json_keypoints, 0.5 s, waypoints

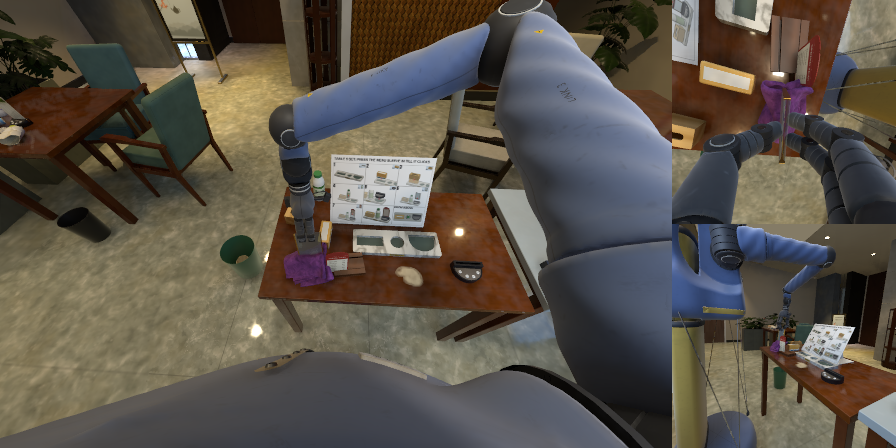R 545 131 963, -16 -3 -99, -97 -16 16, 2, tips 0 -13 176, 15 12 177, -15 12 178. Base. Camera 131 3 1584, 59 5 -80, 8 -100 0
{"arm": {"points": [564.2, 135.3, 1081.2, 556.0, 133.2, 961.0, 534.2, 129.6, 964.6], "thumb": [0.0, -12.7, 176.3], "index": [15.2, 12.5, 177.3], "middle": [-15.2, 11.9, 178.3]}, "base": [0.0, 0.0, 0.000]}

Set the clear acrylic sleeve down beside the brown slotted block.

{"arm": {"points": [564.0, 150.0, 1081.7, 555.0, 147.8, 961.6, 535.0, 144.5, 964.9], "thumb": [0.0, 9.9, 164.6], "index": [15.2, -4.4, 169.4], "middle": [-15.2, -7.9, 169.4]}, "base": [0.0, -0.1, 0.000]}
